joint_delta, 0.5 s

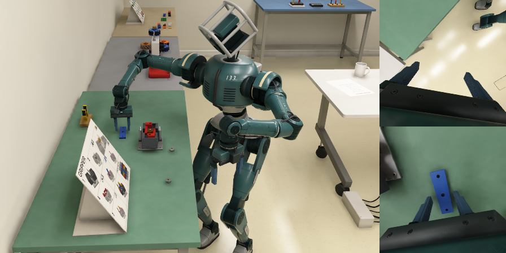R joints 84 91 -99 113 -96 76 -22, 341 -446 30, 0 0 -100, 70 -72 0, 52. L joints 84 45 -68 73 -99 106 -80, 551 325 173, 0 0 -100, -96 28 0, 110. Torso joints 365. Base. Camera 1655 977 1046, -71 -53 -46, -60 80 1

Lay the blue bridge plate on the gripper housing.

R481489488490489471504500 B500500500
